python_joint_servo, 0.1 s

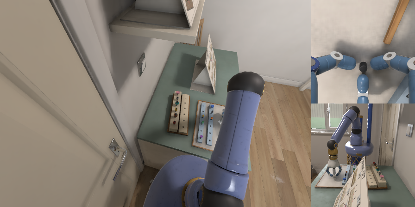R joints -1 56 -25 91 33 41 -115, 548 -145 11, 0 0 -100, 26 97 0, 25, tips 0 -20 133, 17 10 132, -18 10 132. Torso joints 586. Base. Camera 11 172 781, 57 17 -80, 28 -96 0
arm.servo_j([-0.013, 0.971, -0.436, 1.594, 0.567, 0.710, -2.002])
arm.gripper.move(0.025)
arm.move_thumb(0.000, -0.020, 0.133)
arm.move_index(0.017, 0.010, 0.132)
arm.move_middle(-0.018, 0.010, 0.132)
torso.move(0.586)
base.move(0.000, 0.000, 0.000)

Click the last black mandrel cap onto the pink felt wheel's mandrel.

arm.servo_j([-0.018, 0.974, -0.441, 1.595, 0.577, 0.709, -2.009])
arm.move_thumb(0.000, -0.021, 0.133)
